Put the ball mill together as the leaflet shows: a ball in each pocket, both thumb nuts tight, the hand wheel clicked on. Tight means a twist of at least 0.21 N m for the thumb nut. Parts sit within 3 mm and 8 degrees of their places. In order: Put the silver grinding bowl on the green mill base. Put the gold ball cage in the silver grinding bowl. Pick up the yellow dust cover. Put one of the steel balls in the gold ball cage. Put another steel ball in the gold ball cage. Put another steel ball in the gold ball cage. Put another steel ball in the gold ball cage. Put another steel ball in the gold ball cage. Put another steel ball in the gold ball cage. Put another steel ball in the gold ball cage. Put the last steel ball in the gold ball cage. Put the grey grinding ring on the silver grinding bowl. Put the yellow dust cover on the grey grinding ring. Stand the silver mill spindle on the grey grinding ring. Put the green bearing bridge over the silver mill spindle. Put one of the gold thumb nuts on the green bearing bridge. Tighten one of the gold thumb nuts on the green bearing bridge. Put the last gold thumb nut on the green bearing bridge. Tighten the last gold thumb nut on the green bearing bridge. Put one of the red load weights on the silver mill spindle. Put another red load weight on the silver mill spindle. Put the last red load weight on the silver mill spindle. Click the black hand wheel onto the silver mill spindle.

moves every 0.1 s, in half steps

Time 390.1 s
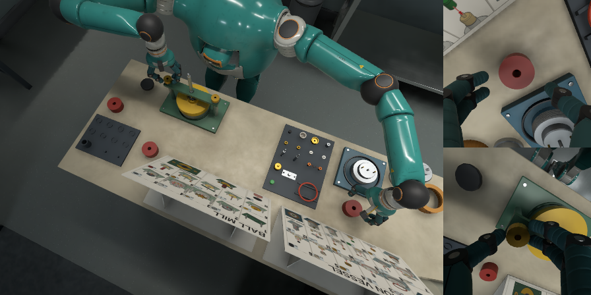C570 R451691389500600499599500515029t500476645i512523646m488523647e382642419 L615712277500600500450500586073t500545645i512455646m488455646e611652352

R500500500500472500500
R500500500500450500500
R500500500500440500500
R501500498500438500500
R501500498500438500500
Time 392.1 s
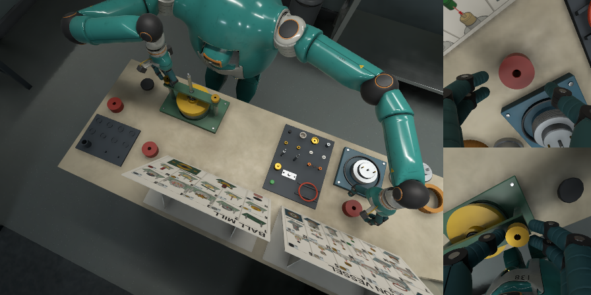C570 R450691389501600500428500569029t500476645i512523646m488523647e383657412 L615712277500600500450500586073t500545645i512455646m488455646e611652352

R498500499499438502500
R500500500500438500500
R500500500500438500500
R500502500500438500500
R500500500500438500500
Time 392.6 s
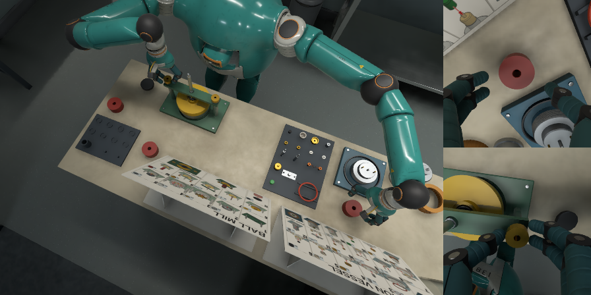C570 R450691388500600500403500523029t500476645i512523646m488523647e384661410 L615712277500600500450500586073t500545645i512455646m488455646e611652352

R499500502500438500500
R500500500500444500500
R500500500500466500500
hold
hold
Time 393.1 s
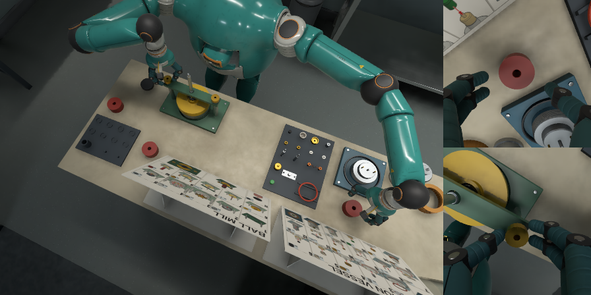C570 R450691388501600500401501486030t500476645i512523646m488523647e385664409 L615712277500600500450500586073t500545645i512455646m488455646e611652352

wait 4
Rt500504500i500496500m500495500
hold
Rt500499500i500496500m500495500
Ri500496500m500495500
Rt500499500i500496500m500495500
Ri500496500m500499500
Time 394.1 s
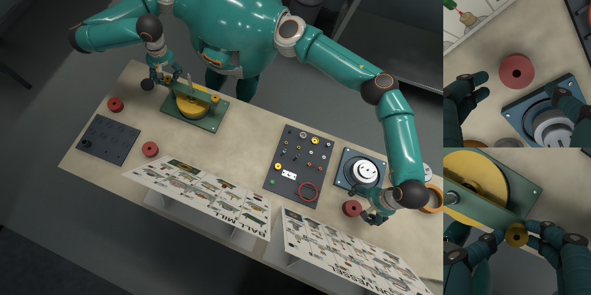C570 R450691388500600500401501486024t500476645i512517647m488517647e385664409 L615712277500600500450500586073t500545645i512455646m488455646e611652352

Rt500502500i500499500m500498499
Rt500505499i500498499m500496499
hold
Rt500505499i500496499m500495499
hold
hold
hold
Rt500505498m500495498
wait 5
Rt500506498i500496498
Rm500494498
hold
Ri500495499
hold
hold
R500500500500508500500
R500500500500536500500
R502500501500564500500
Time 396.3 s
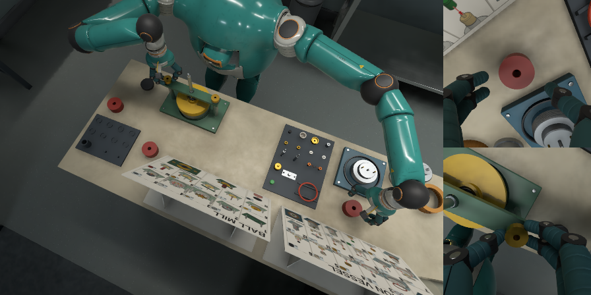C570 R450691388500600500400500497022t500478645i512517646m488516647e385663409 L615712277500600500450500586073t500545645i512455646m488455646e611652352

R502500501500578500500
R500500500500580500500
R500500500500580500500
R500500500500580500500
R500500500500582500500
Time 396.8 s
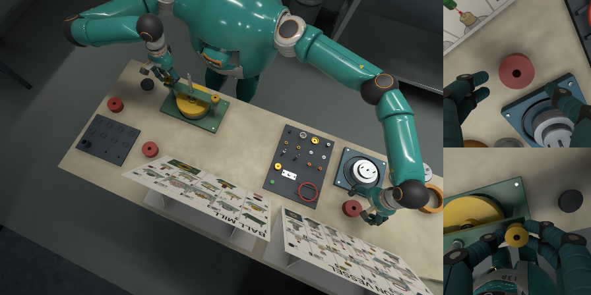C570 R450691389500600500419500559022t500478645i512517647m488516647e383658412 L615712277500600500450500586073t500545645i512455646m488455646e611652352

R500500500500580500500
R500500500500580500500
R500500500500580500500
R500500500498580499500
R500500500498580499500
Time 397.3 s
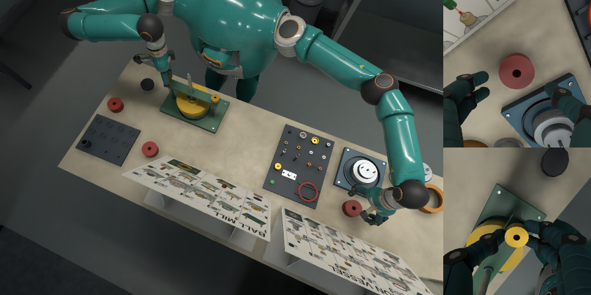C570 R450691389500600499488501599022t500478645i512517647m488516647e383653414 L615712277500600500450500586073t500545645i512455646m488455646e611652352

R500500500500580500500
R501500498500580500500
R501500498500582500500
R500500500500582500500
R500500500500580500500
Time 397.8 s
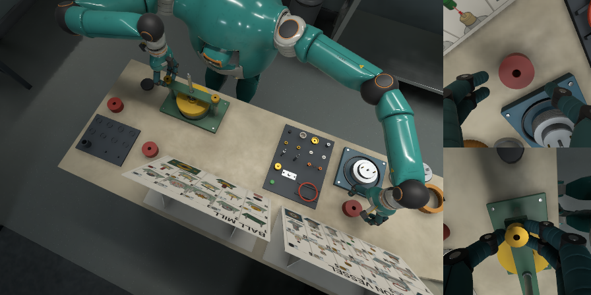C570 R450692390500600499553501585022t500478645i512517647m488516647e382649415 L615712277500600500450500586073t500545645i512455646m488455646e611652352

R500500500500580500500
R500500500498580499500
R500500500498580499500
R500500500500572500500
R500500500500544500500
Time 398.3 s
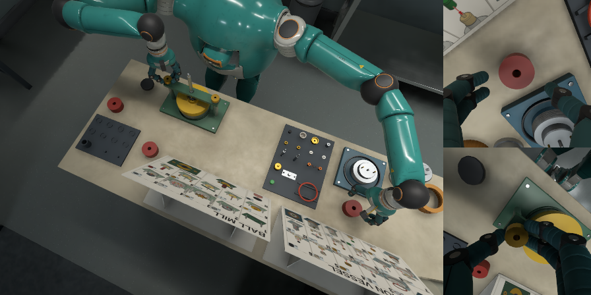C570 R451692389499600499598501521022t500478645i512517647m488516647e382645417 L615712277500600500450500586073t500545645i512455646m488455646e611652352

hold
R500500500500502500500
hold
Rt500504499i500497499m500496499
Rt500501500i500499500m500499500
Rt500499500i500501500m500501500
Rt500498500i500503500m500502500
Rt500498500m500503500
hold
Ri500504500m500504500
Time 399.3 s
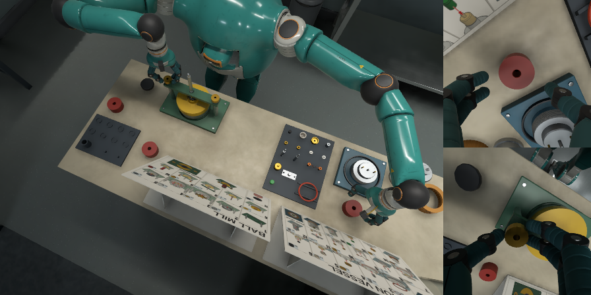C570 R451692389499600499599501514027t500475645i512519647m488519647e382645417 L615712277500600500450500586073t500545645i512455646m488455646e611652352

Rt500501500m500504500
hold
hold
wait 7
R500500500500494500500
R500500500500472500500
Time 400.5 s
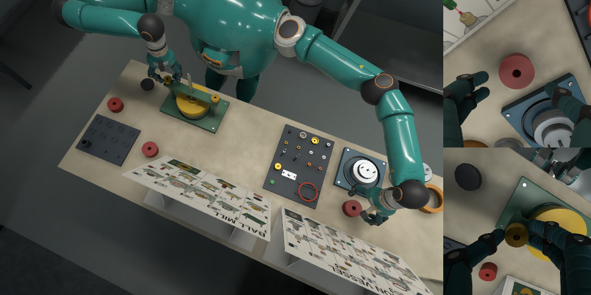C570 R451692389499600499599501515030t500476645i512523647m488523647e382645417 L615712277500600500450500586073t500545645i512455646m488455646e611652352

R500500500500450500500
R500500500500440500500
R500500500500438500500
R500500500500438500500
R500500500500438500500
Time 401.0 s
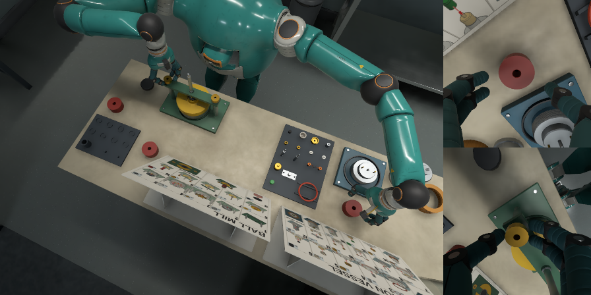C570 R451691390500600499577501564030t500476645i512523647m488523647e382648416 L615712277500600500450500586073t500545645i512455646m488455646e611652352

R500500500500438500500
R500500500500438500500
R500500500500438500500
R501500498500438500500
R498502499500438500500
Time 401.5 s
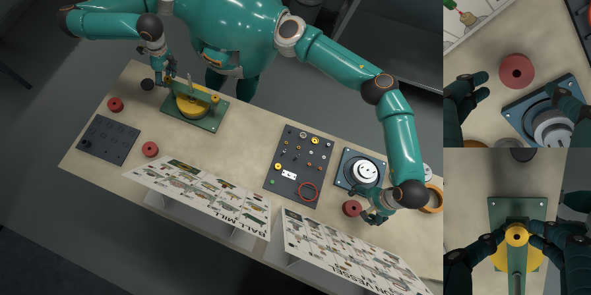C570 R450691389501600499535501594030t500476645i512523647m488523647e382652414 L615712277500600500450500586073t500545645i512455646m488455646e611652352

R498500499499438502500
R500500500499438502500
R502500501500438500500
R500500500500438500500
R500500500500438500500
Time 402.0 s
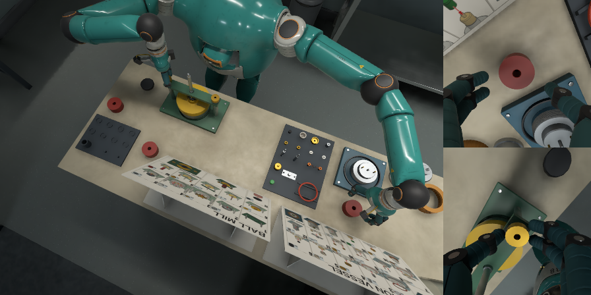C570 R450691389501600499472501596030t500476645i512523647m488523647e383657412 L615712277500600500450500586073t500545645i512455646m488455646e611652352

R500500500500438500500
R500500500500438500500
R500500500500438500500
R500500500500438500500
R500500500500438500500
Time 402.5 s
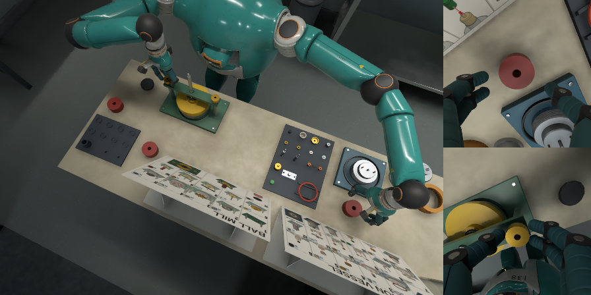C570 R450691389501600500428501569030t500476645i512523647m488523647e384661411 L615712277500600500450500586073t500545645i512455646m488455646e611652352

R500500500500438500500
R500500500500438500500
R500500500499438502500
R500500500499438502500
R500502500500438500500
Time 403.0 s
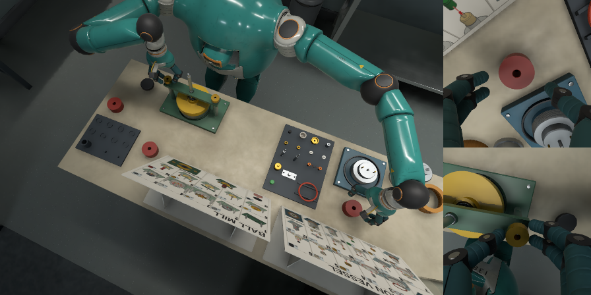C570 R450691388501600500402501518030t500476645i512523647m488523647e386665408 L615712277500600500450500586073t500545645i512455646m488455646e611652352

R500500500500444500500
R500500500500466500500
hold
hold
hold
hold
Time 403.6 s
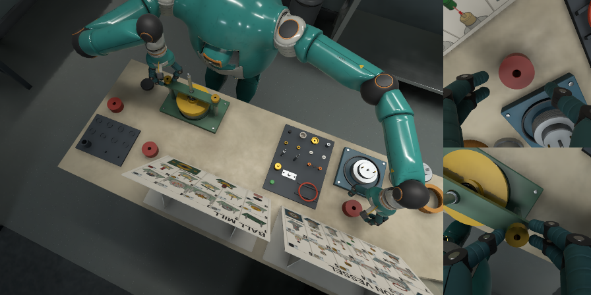C570 R450692388501600501401501486030t500476645i512523647m488523647e386668408 L615712277500600500450500586073t500545645i512455646m488455646e611652352

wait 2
Rt500505500i500495500m500494500
hold
Rt500505500i500495500m500494500
Rt500499500i500495500m500494500
Rt500502499i500499499m500498499
Rt500506498i500497498m500496498
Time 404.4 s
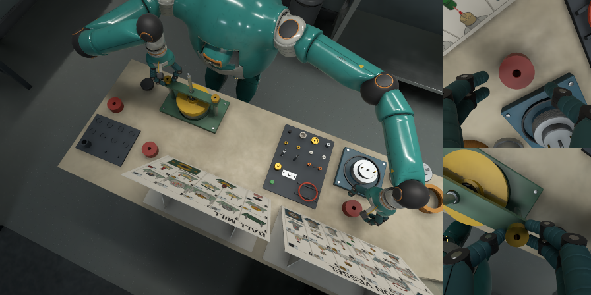C570 R450692388501600500401501486023t500477646i512518647m488517648e386667408 L615712277500600500450500586073t500545645i512455646m488455646e611652352

Rt500509497i500495498m500495497
R501500498m500495498
hold
hold
hold
hold
R500500500
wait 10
R500500500500508500500
R500500500500536500500
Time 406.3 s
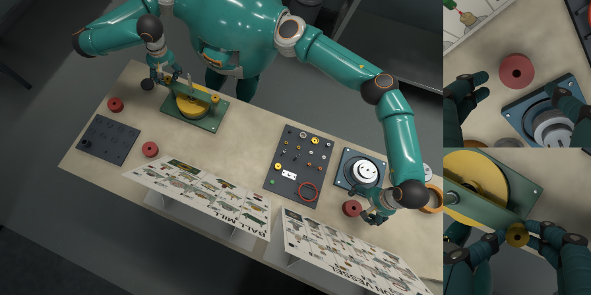C570 R450692388501600500401501488022t500479645i512518646m488517646e386667408 L615712277500600500450500586073t500545645i512455646m488455646e611652352

R500500500500564500500
R500500500500578500500
R500500500500580500500
R500500500500582500500
R500500500500582500500
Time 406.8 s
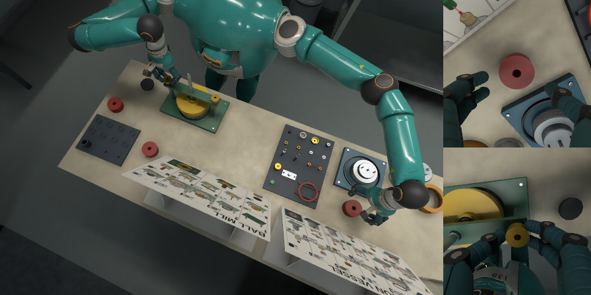C570 R450692389501600500415501553022t500479645i512518646m488517646e385662410 L615712277500600500450500586073t500545645i512455646m488455646e611652352

R500500500500580500500
R500500500501580498500
R500500500501580498500
R500500500500580500500
R500500500500580500500
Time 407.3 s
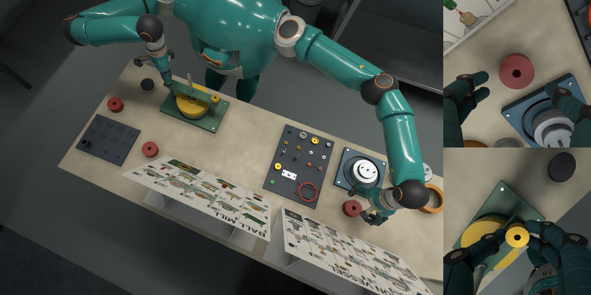C570 R450692389501600500474501597022t500479645i512518646m488517646e383657412 L615712277500600500450500586073t500545645i512455646m488455646e611652352

R500500500500580500500
R500500500500580500500
R500500500500580500500
R500500500500580500500
R500500500500580500500
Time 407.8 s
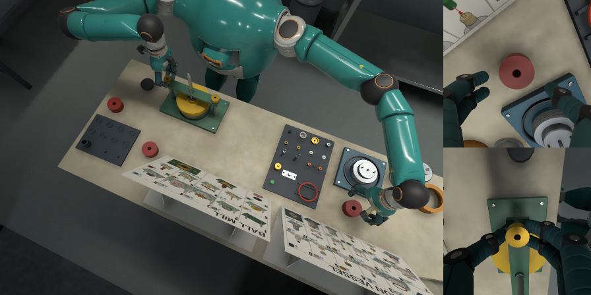C570 R450692389500600499540501592022t500479645i512518646m488517646e383653414 L615712277500600500450500586073t500545645i512455646m488455646e611652352

R500500500498580499500
R500500500498580499500
R500500500500580500500
R500500500500582500500
R500500500500574500500
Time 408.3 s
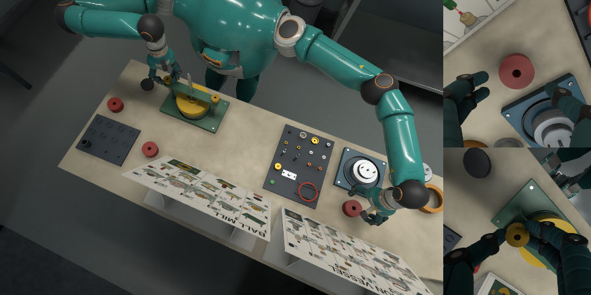C570 R451692389499600499594501533022t500479645i512518646m488517646e382648416 L615712277500600500450500586073t500545645i512455646m488455646e611652352

R500500500500544500500
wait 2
Ri500496499
Rt500503499i500498499m500498499
Rt500499500i500501500m500501500
Rt500498500i500502500m500502500
Rt500497500i500503500m500503500
hold
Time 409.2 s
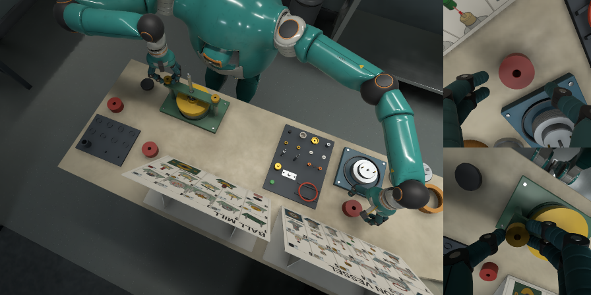C570 R451692389499600499599501514027t500476645i512520646m488520647e382647416 L615712277500600500450500586073t500545645i512455646m488455646e611652352

Rt500499500i500502500m500502500
Rt500501500i500502500m500503500
Rt500501500
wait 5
R500500500500494500500
R500500500500472500500
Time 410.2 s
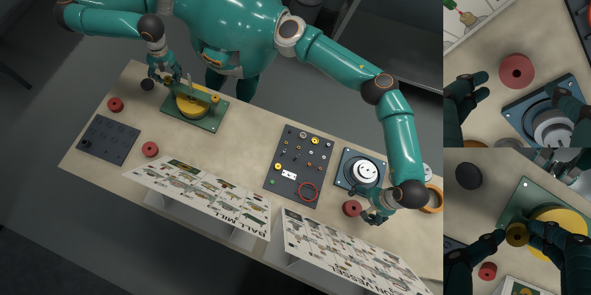C570 R451692389499600499598501519029t500476645i512523646m488523647e382647416 L615712277500600500450500586073t500545645i512455646m488455646e611652352

R500500500500450500500
R500500500500440500500
R500500500500438500500
R500500500500438500500
R500500500500438500500
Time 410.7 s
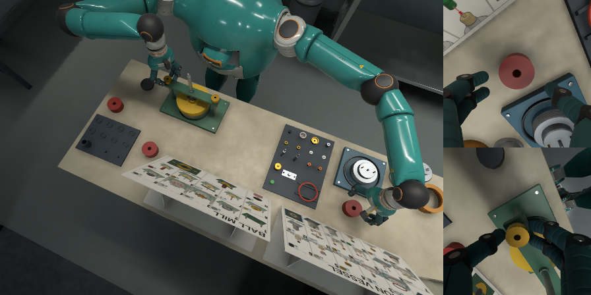C570 R450692389500600499573501568029t500476645i512523646m488523647e382651415 L615712277500600500450500586073t500545645i512455646m488455646e611652352

R500500500500438500500
R500502500500438500500
R500500500499438502500
R500500500499438502500
R500500500500438500500
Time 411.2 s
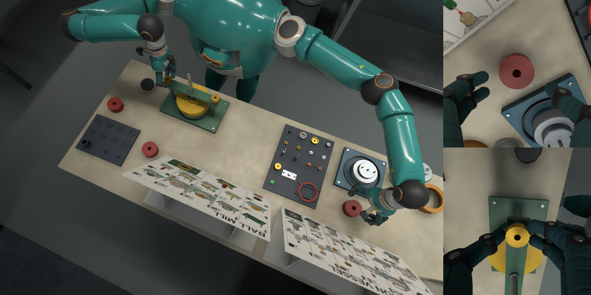C570 R450692389500600498524501597029t500476645i512523646m488523647e383655413 L615712277500600500450500586073t500545645i512455646m488455646e611652352

R500500500500438500500
R499500502500438500500
R499500502500438500500
R500500500500438500500
R502500501500438500500
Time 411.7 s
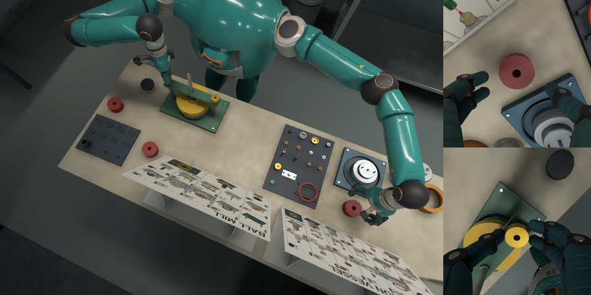C570 R450692389501600499466501594029t500476645i512523646m488523647e383659412 L615712277500600500450500586073t500545645i512455646m488455646e611652352

R502500501500438500500
R500500500499438502500
R498502499499438502500
R501500498500438500500
R501500498502438501500
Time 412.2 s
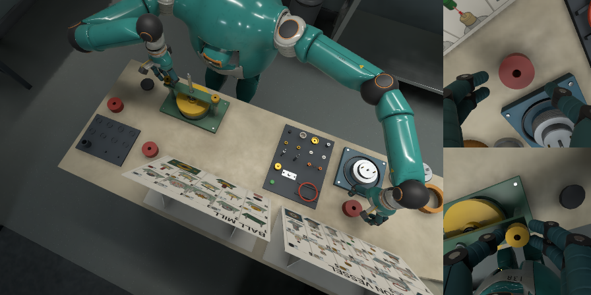C570 R450692389501600499424501565029t500476645i512523646m488523647e384664410 L615712277500600500450500586073t500545645i512455646m488455646e611652352

R500500500502438501500
R500500500500438500500
R500500500500438500500
R500500500500438500500
R500500500500438500500
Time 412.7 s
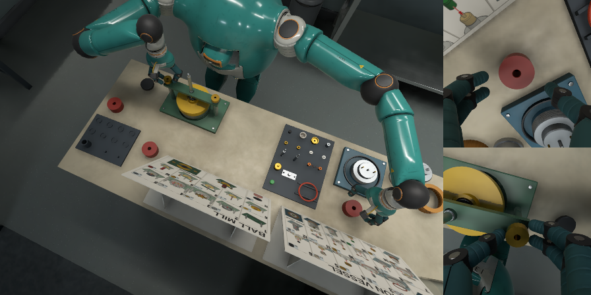C570 R450692388501600501400501506029t500476645i512523646m488523647e386668407 L615712277500600500450500586073t500545645i512455646m488455646e611652352

R500500500500444500500
R500500500500468500500
R500500500500488500500
hold
hold
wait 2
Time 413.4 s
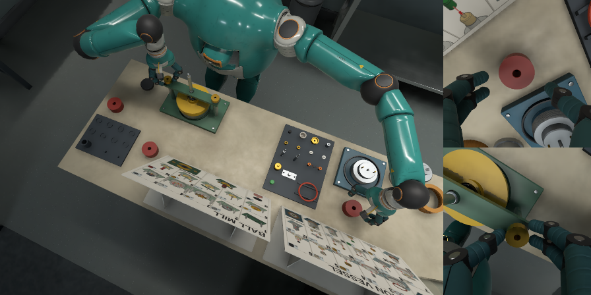C570 R450692388501600501401501485029t500476645i512523646m488523647e387669407 L615712277500600500450500586073t500545645i512455646m488455646e611652352

hold
Rt500505500i500495500m500495500
hold
Rt500500501m500495500
Rt500499500i500495500m500495500
Ri500501500m500495500
Rt500505498i500499499m500498499
Rt500509497i500497498m500497498
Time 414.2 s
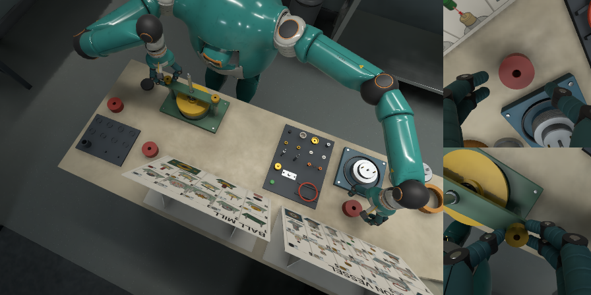C570 R450692388501600501401501486023t500478645i512518646m488517647e387669407 L615712277500600500450500586073t500545645i512455646m488455646e611652352

Ri500496499m500497498
Rt500506499m500497499
hold
Ri500497499
hold
hold
hold
hold
Rt500506498
hold
Ri500496499m500496499
Rt500507498
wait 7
R498500499500508500500
R500500500500538500500
R500500500500566500500
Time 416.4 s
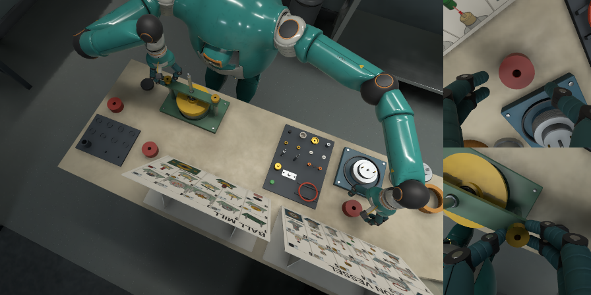C570 R450692388501600501400501497022t500479646i512518646m488518647e386668407 L615712277500600500450500586073t500545645i512455646m488455646e611652352

R500500500500578500500
R500500500500580500500
R498500499500580500500
R498500499500580500500m500495498
R500500500500580500500
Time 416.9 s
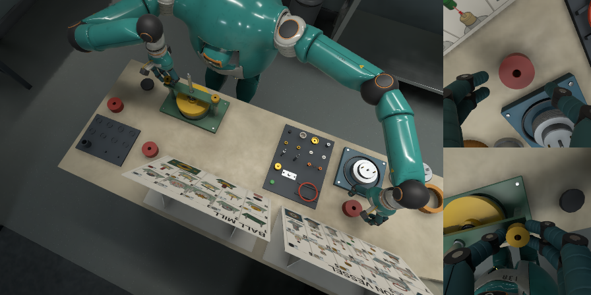C570 R450692389501600500424501565022t500479646i512518646m488518647e384663410 L615712277500600500450500586073t500545645i512455646m488455646e611652352

R500500500500580500500
R500500500500580500500
R500500500500580500500
R500500500500582500500
R500500500500580500500
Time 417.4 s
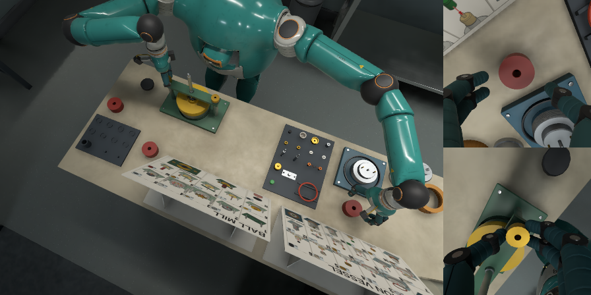C570 R450692389501600499489501599022t500479646i512518646m488518646e383657412 L615712277500600500450500586073t500545645i512455646m488455646e611652352

R500500500498580499500
R500500500498580499500
R500500500500580500500
R500500500501580498500
R500500500501580498500
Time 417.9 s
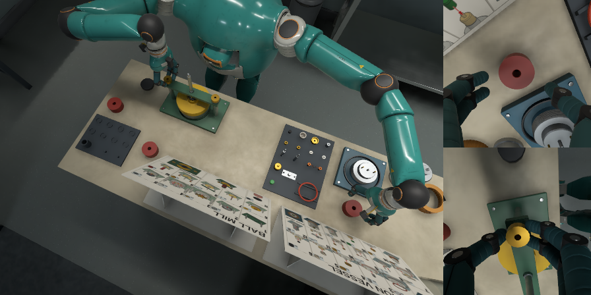C570 R450692389500600499559501581022t500479646i512518646m488518646e383653414 L615712277500600500450500586073t500545645i512455646m488455646e611652352

R500500500500580500500
R500500500500582500500
R500500500500580500500
R500500500500572500500
R500500500500544500500
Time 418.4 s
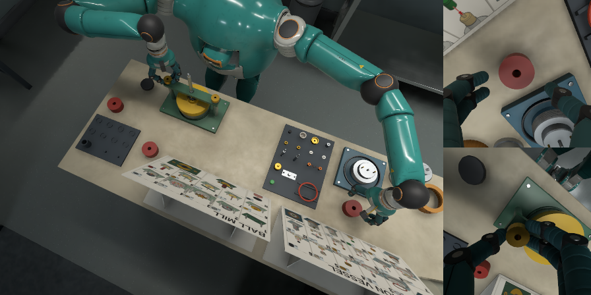C570 R451692389499600499598501521022t500479646i512518646m488518646e382649415 L615712277500600500450500586073t500545645i512455646m488455646e611652352

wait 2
Ri500495499m500496499
Rt500503499i500498499m500498499
Rt500499500i500501500m500501500
Rt500498500i500502500m500502500
Rt500497500i500503500m500503500
hold
Ri500502500m500503500
hold
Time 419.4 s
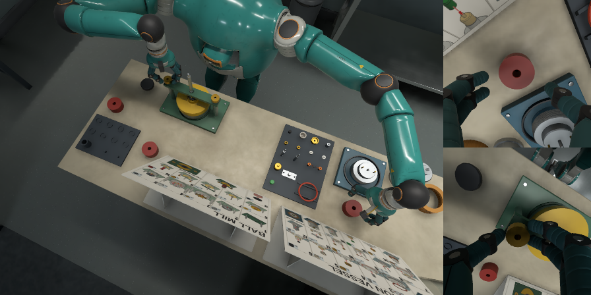C570 R451692389499600499599501514029t500476646i512522646m488522646e382648416 L615712277500600500450500586073t500545645i512455646m488455646e611652352

Ri500501500
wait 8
R500500500500494500500
R500500500500472500500
R500500500500450500500
R500500500500440500500
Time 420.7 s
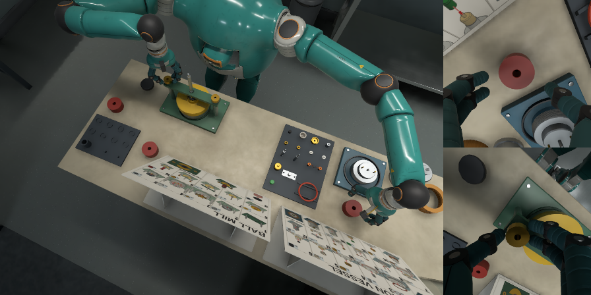C570 R451692389499600499594501533030t500476646i512522647m488522646e382649415 L615712277500600500450500586073t500545645i512455646m488455646e611652352

R500500500500438500500
R500500500500438500500
R502500501500438500500
R500500500499438502500
R500500500499438502500
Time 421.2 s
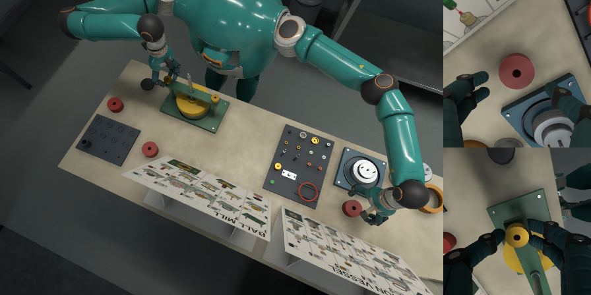C570 R450692389500600498560501580030t500476646i512522647m488522646e383653414 L615712277500600500450500586073t500545645i512455646m488455646e611652352

R500500500500438500500
R500500500500438500500
R500500500500438500500
R502500501500438500500
R500502500500438500500
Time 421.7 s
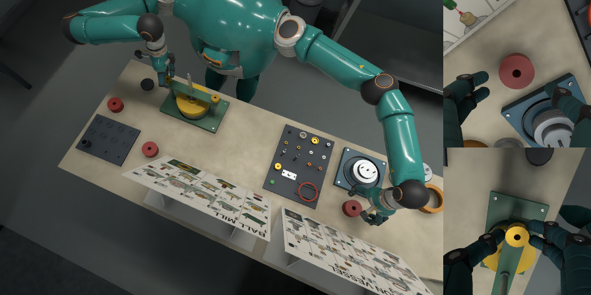C570 R450692389501600499507501600030t500476646i512522647m488522646e383657412 L615712277500600500450500586073t500545645i512455646m488455646e611652352

R500500500500438500500
R500500500500438500500
R500500500499438502500
R500500500499438502500
R500500500502438501500
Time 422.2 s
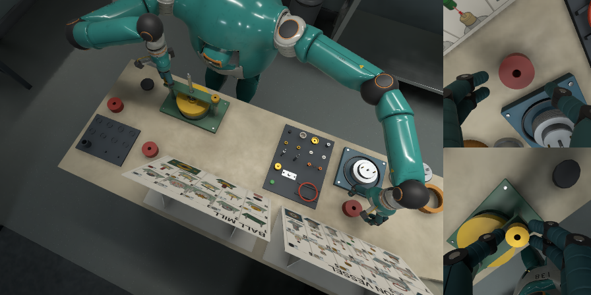C570 R450692389501600499456502590030t500476646i512522647m488523646e384662410 L615712277500600500450500586073t500545645i512455646m488455646e611652352

R500500500502438501500
R500500500500438500500
R500500500500438500500
R500500500500438500500
R498500499500438500500
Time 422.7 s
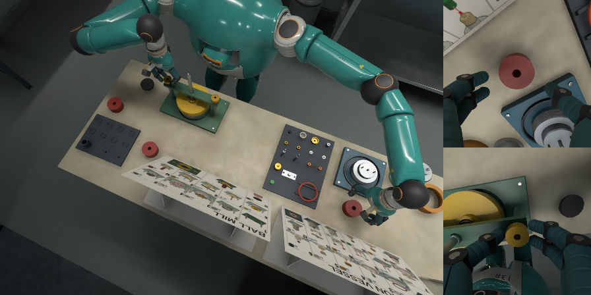C570 R450692389501600500411501545030t500476646i512522647m488523646e386666408 L615712277500600500450500586073t500545645i512455646m488455646e611652352

R499500497500438500500
R501502498500438500500
R502500501500438500500
R502500501500444500500
R500500500500466500500
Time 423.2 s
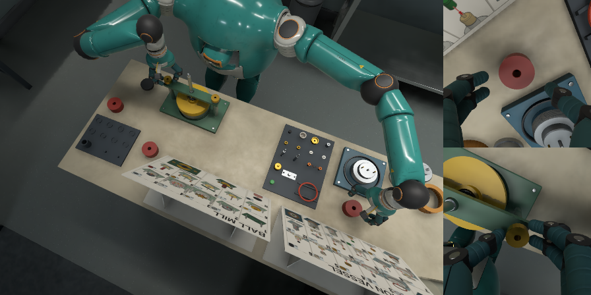C570 R450692388501600501400501491030t500476646i512522647m488523646e387669407 L615712277500600500450500586073t500545645i512455646m488455646e611652352

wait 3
R499500502
hold
hold
Rt500502500i500499500
Rt500506500i500495500m500495500
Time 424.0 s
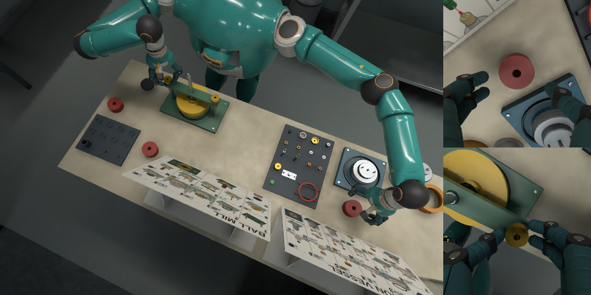C570 R450692388501600501401501486029t500476646i512522647m488523646e387669407 L615712277500600500450500586073t500545645i512455646m488455646e611652352

hold
Rt500501499i500495500
Rt500500499i500495500m500495500
Ri500500499m500495500
Rt500502500i500499500m500499500
Rt500506499i500497499m500498499
Rt500508498i500495499m500497498
Rt500506498i500496499m500497499
Rt500506498i500496499
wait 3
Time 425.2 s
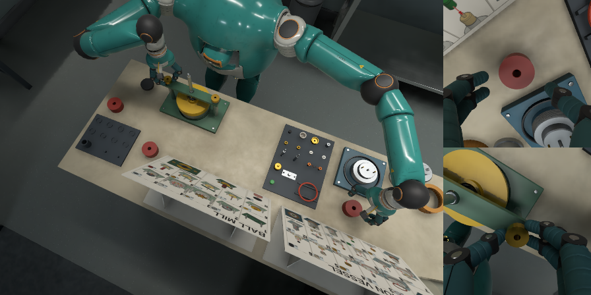C570 R450692388501600501401501486022t500478646i512518647m488517647e387669407 L615712277500600500450500586073t500545645i512455646m488455646e611652352

hold
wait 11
R500500500500508500500
R500500500500536500500
R500500500500564500500
R500500500500578500500
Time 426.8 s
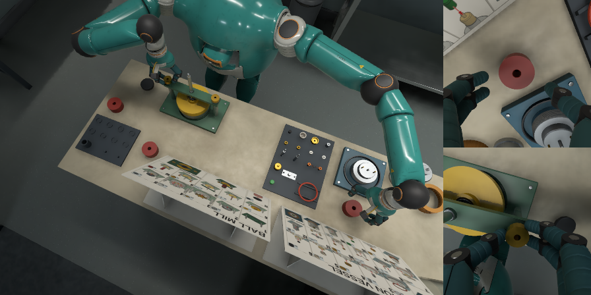C570 R450692388501600500401501511022t500478646i512518647m488517647e386667408 L615712277500600500450500586073t500545645i512455646m488455646e611652352

R500500500500580500500
R500500500500580500500
R498500499500580500500m500496498
R500500500500580500500t500506498i500495499
R500500500500582500500
